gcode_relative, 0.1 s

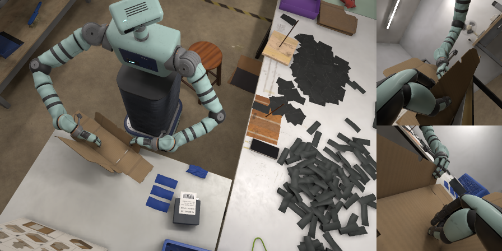R 517 -95 771, 5 29 -96, 13 95 29, 3, tips 14 32 104, 18 47 105, 3 48 105. L 462 82 789, 18 -65 -74, -23 70 -67, 0, tips 20 -36 103, 17 -48 104, 4 -47 104. Base. Camera 819 379 1992, -42 -4 -91, -30 95 10

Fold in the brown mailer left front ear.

T1 G91 G1 X0.0 Y0.0 Z0.0 A0.0 B0.0 C0.0 S3.8
T2 G91 G1 X-6.2 Y-2.9 Z-0.3 A-0.2 B-0.1 C2.0 S0.0
T2 M100 (thumb) 0.5 -1.1 -0.2
T2 M100 (index) -0.2 1.9 -0.7
